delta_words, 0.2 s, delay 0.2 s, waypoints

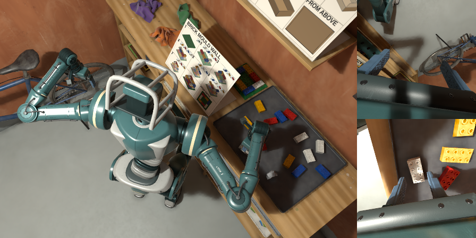R 332 1250 444, -1 100 1, 70 0 71, 46. L -493 1202 771, 0 100 0, -96 0 29, 110. Base. Camera 1320, 0 91 42, 100 0 0

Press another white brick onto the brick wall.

R right 1 down 31 tipaway 0 L right 0 tipaway 0 B500500500
